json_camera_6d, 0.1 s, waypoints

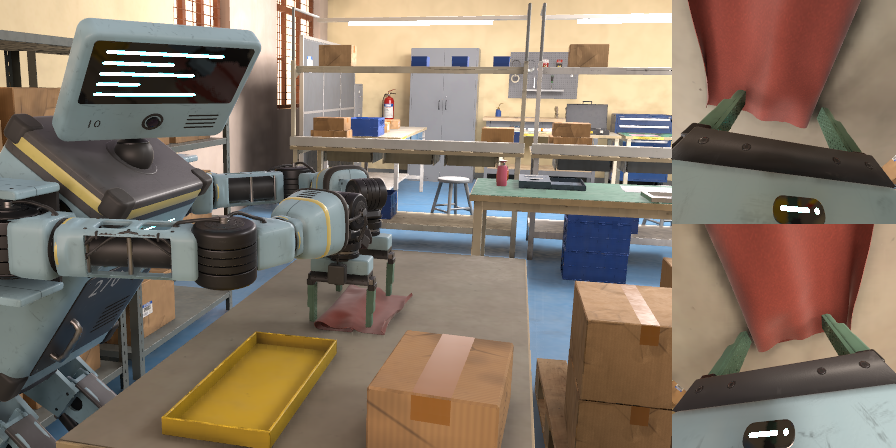R 10 178 1322, -2 98 20, 97 7 -25, 99. L 61 140 1521, -1 98 20, -96 -7 26, 101. Base. Camera 449, 1 -98 -19
{"right": {"position": [0.010, 0.178, 1.322], "rotation": [0.255, -0.190, 0.948, 0.967, 0.067, -0.246], "gripper": 0.099}, "left": {"position": [0.061, 0.140, 1.521], "rotation": [-0.264, 0.187, -0.946, -0.964, -0.066, 0.256], "gripper": 0.101}, "base": [0.000, 0.000, 0.000]}

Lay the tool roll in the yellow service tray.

{"right": {"position": [0.010, 0.188, 1.324], "rotation": [0.258, -0.182, 0.949, 0.966, 0.058, -0.251], "gripper": 0.099}, "left": {"position": [0.061, 0.149, 1.523], "rotation": [-0.266, 0.179, -0.947, -0.964, -0.064, 0.258], "gripper": 0.101}, "base": [0.000, 0.000, 0.000]}
